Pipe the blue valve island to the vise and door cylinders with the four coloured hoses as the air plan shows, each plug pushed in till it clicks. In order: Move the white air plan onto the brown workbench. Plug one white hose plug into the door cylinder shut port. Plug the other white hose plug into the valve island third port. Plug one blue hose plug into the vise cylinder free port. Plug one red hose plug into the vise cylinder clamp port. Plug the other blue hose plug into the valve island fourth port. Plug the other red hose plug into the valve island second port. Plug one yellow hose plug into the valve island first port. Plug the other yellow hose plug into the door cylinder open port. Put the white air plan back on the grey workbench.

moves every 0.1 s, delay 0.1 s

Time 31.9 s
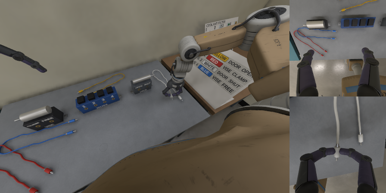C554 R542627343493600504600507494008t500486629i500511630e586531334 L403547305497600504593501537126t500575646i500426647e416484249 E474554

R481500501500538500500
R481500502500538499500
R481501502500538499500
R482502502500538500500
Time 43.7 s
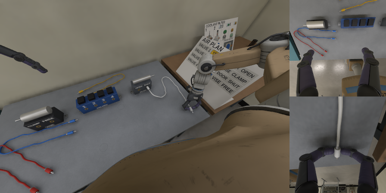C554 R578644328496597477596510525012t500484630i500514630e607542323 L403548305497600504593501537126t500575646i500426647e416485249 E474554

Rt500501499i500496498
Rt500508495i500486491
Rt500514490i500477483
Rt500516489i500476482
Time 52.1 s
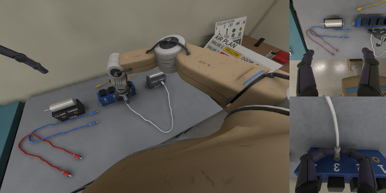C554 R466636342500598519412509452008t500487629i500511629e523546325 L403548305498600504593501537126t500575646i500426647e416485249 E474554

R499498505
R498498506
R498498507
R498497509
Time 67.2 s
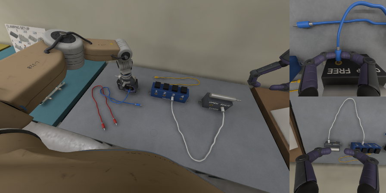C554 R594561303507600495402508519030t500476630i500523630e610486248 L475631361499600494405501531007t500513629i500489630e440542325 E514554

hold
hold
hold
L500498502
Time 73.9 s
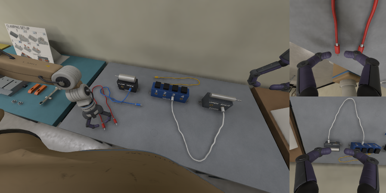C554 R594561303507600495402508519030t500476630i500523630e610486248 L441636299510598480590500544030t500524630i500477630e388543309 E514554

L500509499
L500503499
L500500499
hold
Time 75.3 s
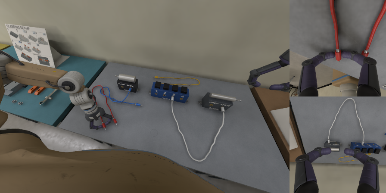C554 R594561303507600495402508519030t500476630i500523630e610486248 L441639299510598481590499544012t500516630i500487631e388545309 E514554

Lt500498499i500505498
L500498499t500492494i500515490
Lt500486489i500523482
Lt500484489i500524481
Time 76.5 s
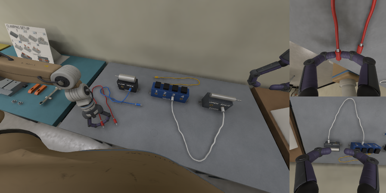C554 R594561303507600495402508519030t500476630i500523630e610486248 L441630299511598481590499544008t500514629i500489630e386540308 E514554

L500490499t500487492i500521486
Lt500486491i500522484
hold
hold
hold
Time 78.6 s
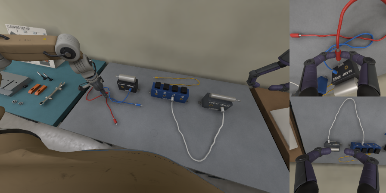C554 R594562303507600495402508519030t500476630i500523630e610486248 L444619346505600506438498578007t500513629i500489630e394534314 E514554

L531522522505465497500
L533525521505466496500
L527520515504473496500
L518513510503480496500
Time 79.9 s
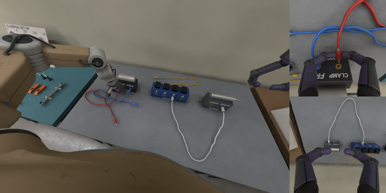C554 R594561303507600495402508519030t500476630i500523630e610486248 L458631357505598517405500532008t500514630i500489630e409543321 E514554

hold
hold
L502497504499500500500
L504496508
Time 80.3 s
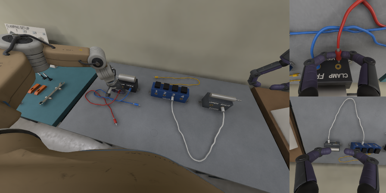C554 R594561303507600495402508519030t500476630i500523630e610486248 L458630359505599516405500532008t500514630i500489630e410543322 E514554

L505497509
L503498507
L502499505
L501499504
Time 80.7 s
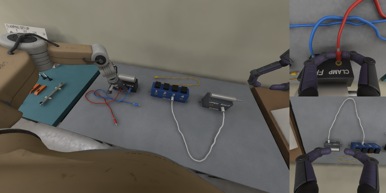C554 R594561303507600495402508519030t500476630i500523630e610486248 L459630362505599515405500532008t500514630i500489630e413542322 E514554

L501499504
L501498504
hold
Lt500490494i500516490
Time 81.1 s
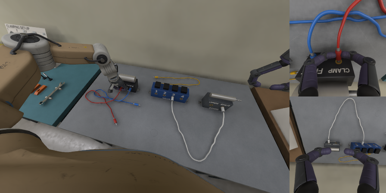C554 R594561303507600495402508519030t500476630i500523630e610486248 L460630364505599515405500532008t500514630i500489630e414543323 E514554

Lt500488493i500519488
Lt500486492i500521486
L500498501t500484489i500524482
L501498503t500482488i500526480
L501498505
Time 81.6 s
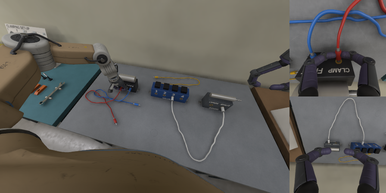C554 R594561303507600495402508519030t500476630i500523630e610486248 L460630364505599516405500532008t500513629i500489630e414543323 E514554

L502498506t500483489
L502498506
L502497508
L503497510
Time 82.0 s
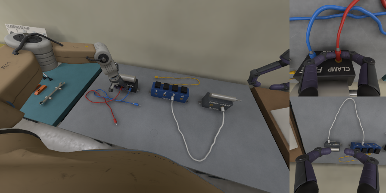C554 R594561303507600495402508519030t500476630i500523630e610486249 L460630366505599515405500533007t500513629i500489630e416543324 E514554

L503497511
L503498510
L503497509
hold
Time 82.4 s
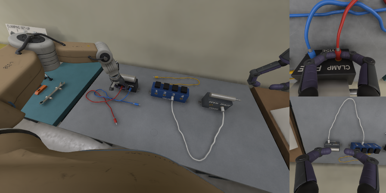C554 R594561304507600495402508519030t500476630i500523630e610486250 L461630368505599515405500533007t500513629i500489630e418543325 E514554

L502498505
L500498500
L500498497
L499498496
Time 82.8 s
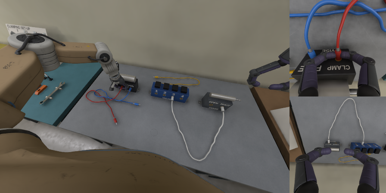C554 R594561304507600495402508519030t500476630i500523630e609486249 L460630366505599516405500532007t500513629i500489630e416543323 E514554

L499498496
L500499496
L500499496t500486492i500523485
Li500522485
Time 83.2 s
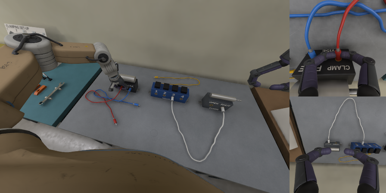C554 R594561303507600495402508519030t500476630i500523630e610486248 L460630366505599516405500532007t500513629i500489630e415543323 E514554

Lt500489493i500518488
L500499497t500496498i500507497
Lt500501500i500499500
L500499498t500503500i500497500
Lt500505500i500496500
L499499498t500511501i500488499
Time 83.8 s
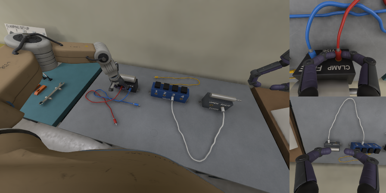C554 R594561303507600495402508519030t500476630i500523630e610486248 L460630366505599516405500532013t500516630i500487631e415543323 E514554

L499497498i500489500
L500491498t500504500i500493500
L500485497t500499499
L499476494e499484501
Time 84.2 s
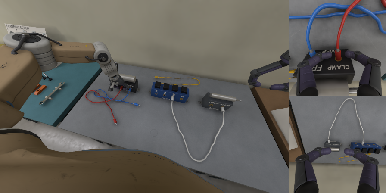C554 R594561303507600495402508519030t500476630i500523630e610486248 L460627365505599516405500532031t500525630i500477630e414541323 E514554

L498469492500501500500
L494467490499508501500
L490470487498517501500
L481477479497528502500
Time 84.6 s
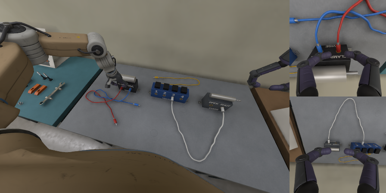C554 R594562303507600495402508519030t500476630i500523630e610486248 L458615361506599514410500543030t500524630i500477630e409533321 E514554

L473486472497536502500
L471493474497540500500
L473496479497541499500
L476497486498542499500
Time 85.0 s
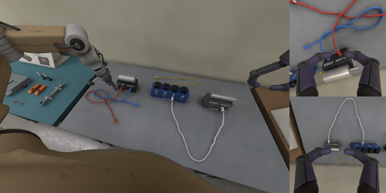C554 R594562303507600495402508519030t500476630i500523630e610486248 L449611352511599507440501580030t500524630i500477630e395531314 E514554

L480498492499540498500
L484499496500533497500e493497494
L489501497500524498500
L495501498500513499500
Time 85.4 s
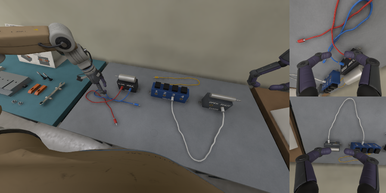C554 R594561303507600495402508519030t500476630i500523630e610486248 L442611348516599499489502599030t500524630i500477630e390530310 E514554

hold
hold
hold
hold
hold
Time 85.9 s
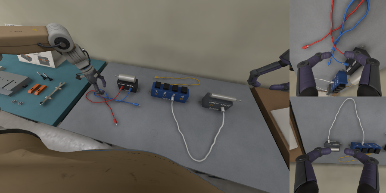C554 R594561303507600495402508519030t500476630i500523630e610486248 L441612348516599498496503600030t500524630i500477630e390530310 E514554

L501498498
hold
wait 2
B500497500
B500487500
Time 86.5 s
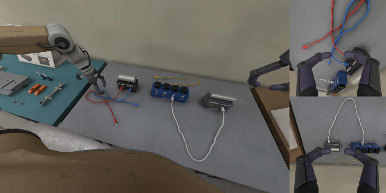C554 R594561303507600495402508519030t500476630i500523630e610486248 L441612348516599498496503600030t500524630i500477630e390530310 E514554

B501473499
B501459499
B501448499
B501442499
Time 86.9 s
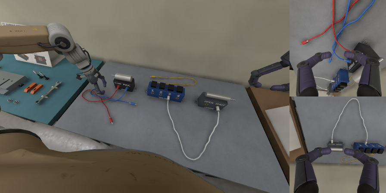C554 R595561303507600495402508519030t500476630i500523630e615486246 L442612347516599498496503600030t500524630i500477630e395530310 E514554

B501439499
B501441498
B501445498
B501456499
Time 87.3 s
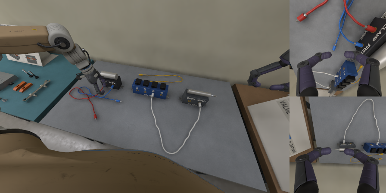C554 R594561303507600495402508519030t500476630i500523630e612486248 L441612348516599498496503600030t500524630i500477630e392530310 E514554

B500467499
B500481499
hold
hold
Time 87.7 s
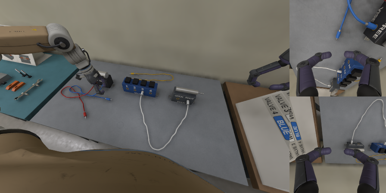C554 R593561303507600495402508519030t500476630i500523630e608486249 L440611348516599498496502600030t500524630i500477630e388530311 E514554

hold
hold
hold
hold
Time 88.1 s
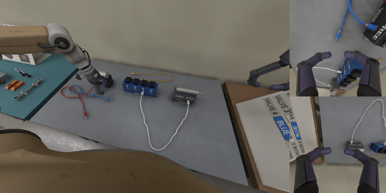C554 R594561303507600495402508519030t500476630i500523630e610486248 L441612348516599498496503600030t500524630i500477630e390530310 E514554

hold
hold
L497503499500507499500
L494508499501514498500
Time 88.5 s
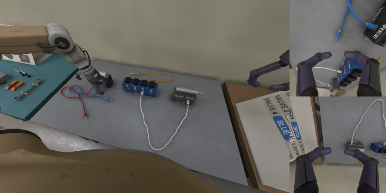C554 R594561303507600495402508519030t500476630i500523630e610486248 L441612348516599498497503600030t500524630i500477630e390530311 E514554

L492518500502520497500
L492526500502523496500
L495526500501518497500
L497520501501510498500
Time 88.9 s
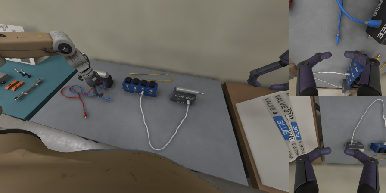C554 R594561303507600495402508519030t500476630i500523630e610486248 L438622348520598493529501596030t500524630i500477630e391535312 E514554

L499510500501504499500
hold
hold
hold
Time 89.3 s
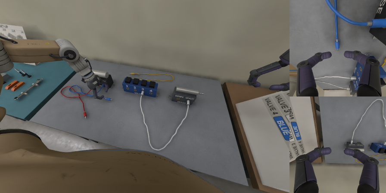C554 R594561303507600495402508519030t500476630i500523630e610486248 L437625348521598493532500595030t500524630i500477630e391536312 E514554

hold
hold
L501498499
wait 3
L502504498
L503510497
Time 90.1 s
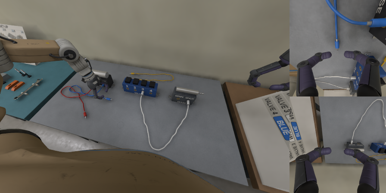C554 R594561303507600495402508519030t500476630i500523630e610486248 L437626348521598493532500595030t500524630i500477630e392537312 E514554

L504515496
L505518496501501500500
L504520496
L503519497
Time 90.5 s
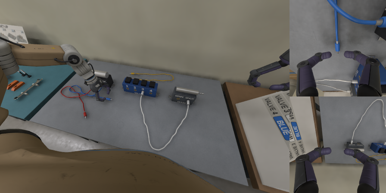C554 R594561303507600495402508519030t500476630i500523630e610486248 L439634347520598494533499594030t500524630i500477630e393541313 E514554

L502515497
L501509498
L500503499
L500500499
